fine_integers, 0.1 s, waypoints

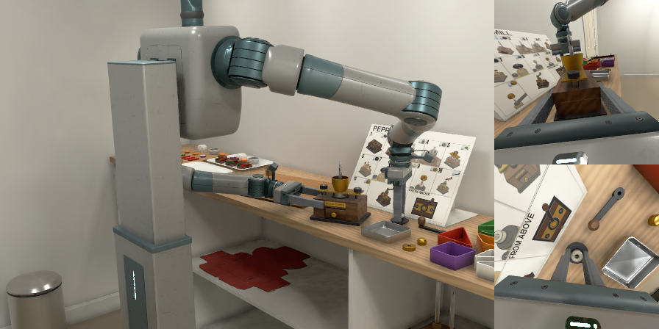R 613 -282 22, 0 0 -100, -91 -41 0, 29. L 492 -79 58, 40 -91 -9, -92 -40 0, 100. Base. Camera -842 -1400 607, 59 78 -22, 79 -61 -3
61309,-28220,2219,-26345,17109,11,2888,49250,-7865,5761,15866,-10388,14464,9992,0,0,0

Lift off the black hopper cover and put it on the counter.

61334,-28173,2313,-26423,16965,-16,4998,49295,-7906,5810,15851,-10339,14596,8994,29,-2,-5
